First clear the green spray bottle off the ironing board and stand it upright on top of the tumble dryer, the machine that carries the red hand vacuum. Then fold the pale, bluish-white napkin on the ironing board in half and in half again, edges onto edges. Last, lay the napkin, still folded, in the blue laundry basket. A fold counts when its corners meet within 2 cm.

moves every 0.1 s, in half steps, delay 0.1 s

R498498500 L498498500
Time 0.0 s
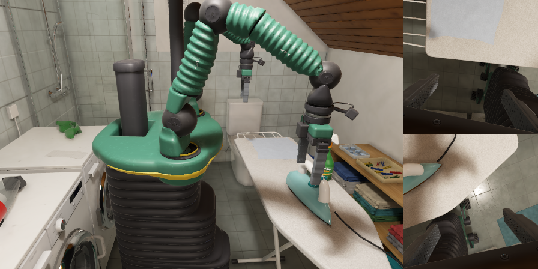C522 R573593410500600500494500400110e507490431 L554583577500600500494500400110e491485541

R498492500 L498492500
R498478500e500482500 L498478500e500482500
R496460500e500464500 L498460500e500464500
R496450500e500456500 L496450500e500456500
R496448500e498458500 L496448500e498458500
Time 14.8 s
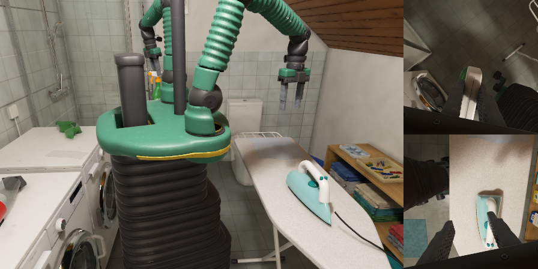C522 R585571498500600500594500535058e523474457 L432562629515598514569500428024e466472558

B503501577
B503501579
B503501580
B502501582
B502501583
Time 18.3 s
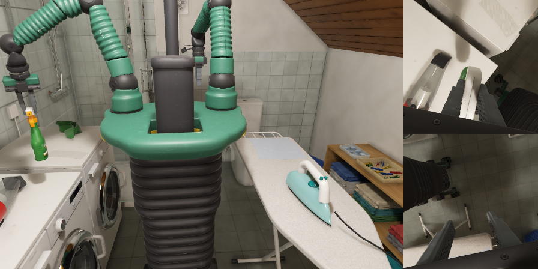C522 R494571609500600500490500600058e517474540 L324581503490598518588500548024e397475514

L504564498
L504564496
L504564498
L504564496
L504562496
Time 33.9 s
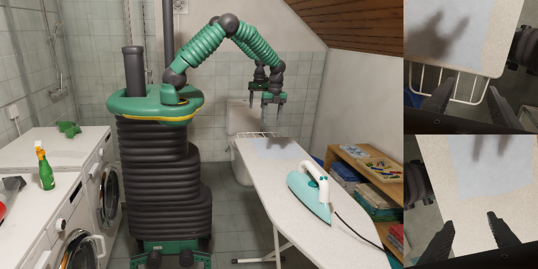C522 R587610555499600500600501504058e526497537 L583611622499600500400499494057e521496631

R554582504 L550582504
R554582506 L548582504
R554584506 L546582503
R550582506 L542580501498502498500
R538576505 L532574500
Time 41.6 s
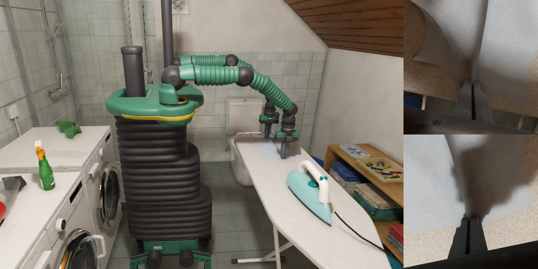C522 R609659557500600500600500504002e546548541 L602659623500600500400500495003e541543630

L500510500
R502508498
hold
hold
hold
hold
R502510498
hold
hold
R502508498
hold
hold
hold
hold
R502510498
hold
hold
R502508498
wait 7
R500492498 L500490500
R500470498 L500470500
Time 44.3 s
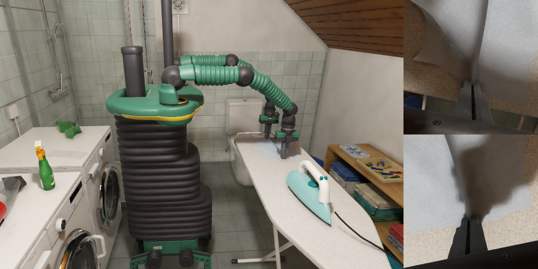C522 R609659557500600500600500504002e546548541 L603659623501600500400501495003e541543630

R500444496 L500446500
R496426498 L496426502
R494418500 L492418501
R494416500 L494418502
R496420498 L496422502
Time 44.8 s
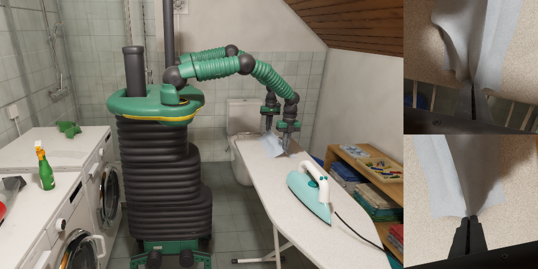C522 R609643557501600500600499504002e544534540 L603643623501600500400501495003e539530631

R498430498 L498430502
R498444500 L498444502
R498460500 L498460502
R496478498 L496478502
L498492502
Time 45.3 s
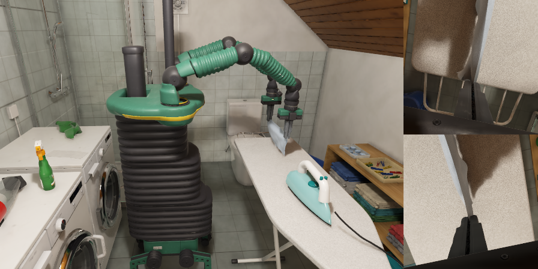C522 R609629557501600500600499504002e541523539 L603628623501600500400501495003e536519632

hold
hold
hold
hold
hold
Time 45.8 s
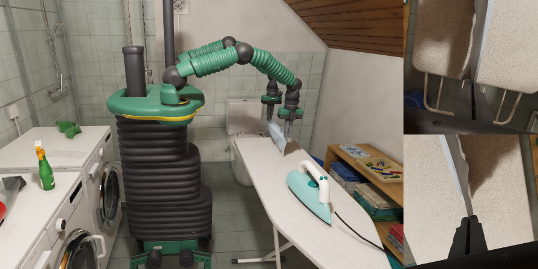C522 R609628557500600501600500504002e541523539 L603628623500600500400500495003e535519632

hold
hold
hold
hold
hold
hold
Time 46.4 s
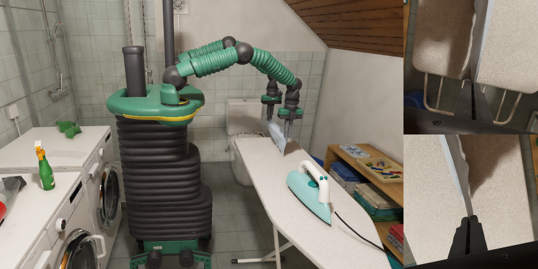C522 R609628557500600501600500504002e541523539 L603628623500600500400500495003e535519632

Re505512484
Re509518467
R498498498e509522463
Re509526463
Re509530461
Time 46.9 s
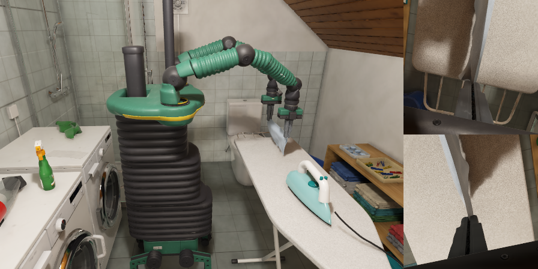C522 R609628557500600500600500505002e542524534 L603628623500600499400500495003e535519632

Re509532463
Re507534464
Re507542464
Re506544468
R488496497500504500500e504528474 L500496498502506500500
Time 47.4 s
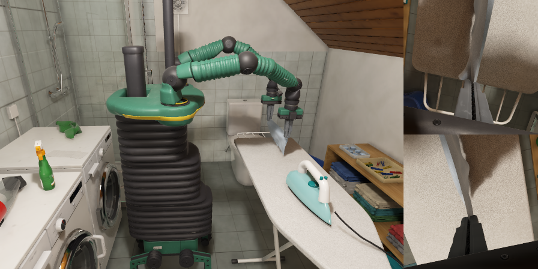C522 R609628557500600500600500505002e543532523 L603628623500600500400500495003e535519632

R476496494500512500500 L505494492502514500500
R463494491498520500500 L511494487502522500500
R451492490500526500500 L515492481502530500500
R443492490500532500500 L518492479504534500500
R439492487500534500500 L520490475504538498500
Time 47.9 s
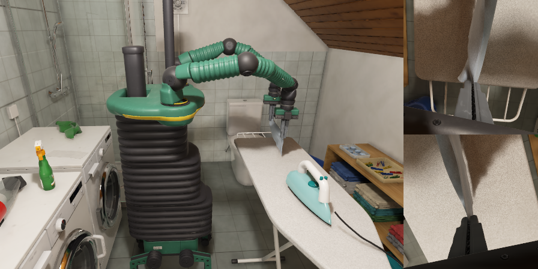C522 R601628555501600500599499488002e540527513 L606627620500600501401500514003e537523629

R439492489500534502500 L520494471502538498500
R438492491500536502500e482470479 L518494469502538498500
R440494496500536502500 L517496465502538498500
R442496500502534502500 L515496461502538496500
R442496502502534502500 L515496461502538496500
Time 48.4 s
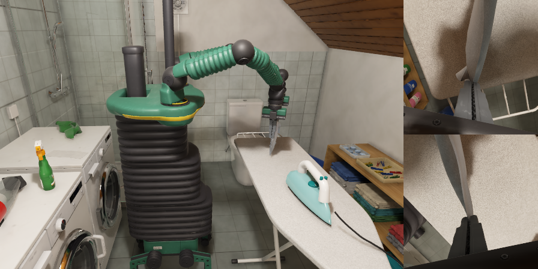C522 R585627552501600500590499456002e534516508 L612627611502600504412500548003e539530624

R442496502500536502500 L513498459502538498500
R444496504500536500500 L511498457502538498500
R445498508500534500500 L509498455502538496500
R447498510500534502500 L508496450502538496500
R451496512500534502500 L504496448500538496500
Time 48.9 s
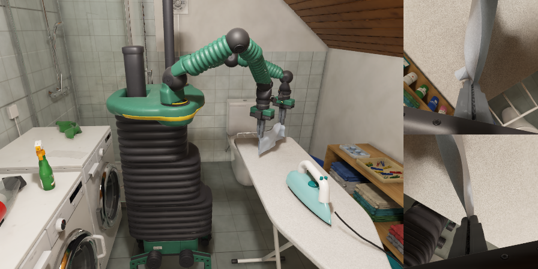C522 R572627553501600500573499432002e530508509 L616627601505600505432500573003e539537619

R453496515500536502500e491482513 L502498448500538496500
R453496515500536500500e493484514 L500498446500538496500
R457498517500534500500e493482519 L496496444502538496500
R459498517500534500500 L492496443502538496500
R460496519500534502500 L490498441500538496500
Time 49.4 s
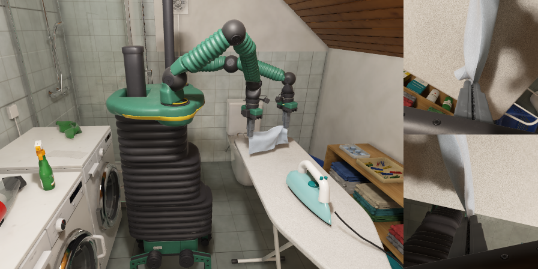C522 R560627557501600500547500412002e527501514 L617627586509600504462500593003e538543610

R462496521500534502500 L488498441498538498500
R466498524500534500500 L488504451500534498500
R468498522500534500500 L487514465500528496500
R472504524500530500500 L491528491496518496500
R474512526500526500500 L492540521492508497500
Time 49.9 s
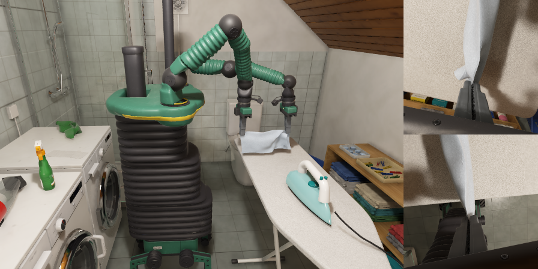C522 R551627562500600500516500401002e524496523 L614629571512599501494500600003e536547603

R482524533498518500500 L495544540486502499500
R487536537496510500500e529530540 L497538546478500498500
R489542539492504501500e532538551 L499532546476498498500
R491542541488500501500e529540562 L499530546476498496500
R491538543486498499500e523542570 L499528544474500496500
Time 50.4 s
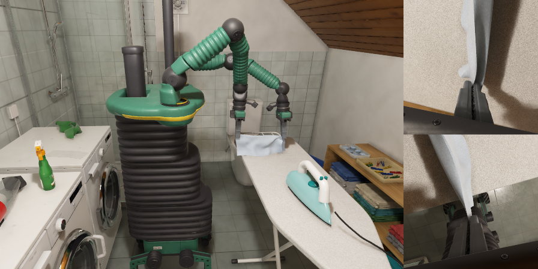C522 R547635570500600497501497400002e529500534 L613640579512598487498513599003e540540617

R491536545484500499500e519544572 L497528544474500496500
R491536545482500499500e517550571 L497530544476498496500
R491536545482498499500e513554569 L499528544476498496500
R493536544482498499500e509556567 L499528540476500498500e496554582
R493534544484500499500e505558565 L499522538476500498500e490562579
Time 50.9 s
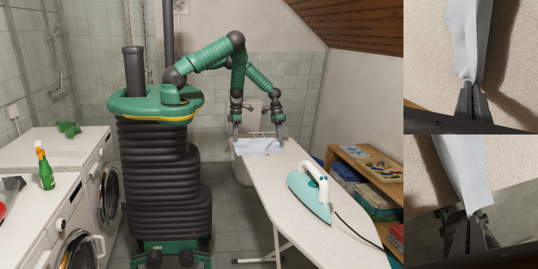C522 R546647583501598481502481402002e534516557 L612650591514592464498536593003e541546642

R493530542484500499500e500556560 L499518536480498497500e485562571
R493526540484498499500e496554556 L498514530482498497500e481566565
R493522536486498499500e494550550 L498512526482500497500e478574558
R494518532488500499500e491548543 L498510526484500499500e470580546
R494516528488500499500e495548534 L497508520484500499500e467586538
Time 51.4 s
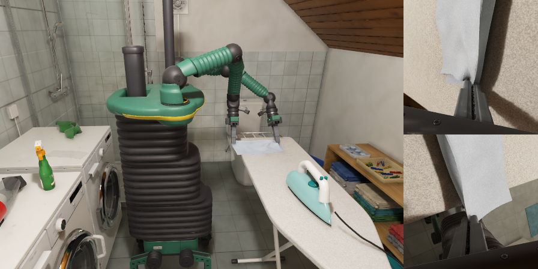C522 R546654594502595468502468405002e534527569 L612655598515585450499551586003e537559656

R494514526490498499500e498550522 L496514524486498499500e466590524
R497508518494498500500e501536512 L499514520e475566508
Re502518504 L501508510
R496498498500500500500
hold
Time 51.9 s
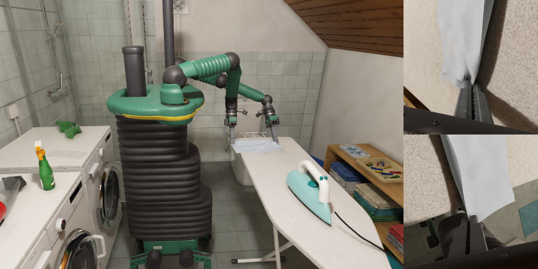C522 R545657600503592461501461408002e533536575 L612657604515580442499559581003e530575662

hold
R496496500500500502509 L498494500500498500510
R496494504500500502516 L500492504500498500518
R497490508 L497490512
R499486512e502506500 L496490522
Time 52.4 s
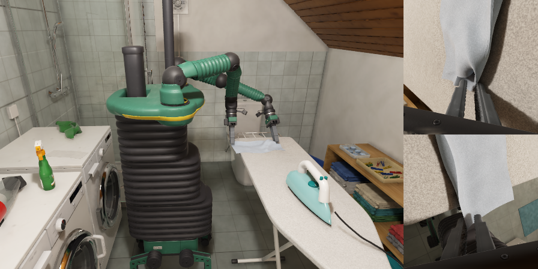C522 R545657600503592461501461408018e533536575 L612656603516580442499559581020e530575663

R499480518e504506496 L496478524
R497474520500500500508e502502498 L496470524500500500508
R497466516e500492496 L495462516506500500500
R497460508500500498516e498482496 L495456508512500501518
R498452498e499472492 L496450498520502501500
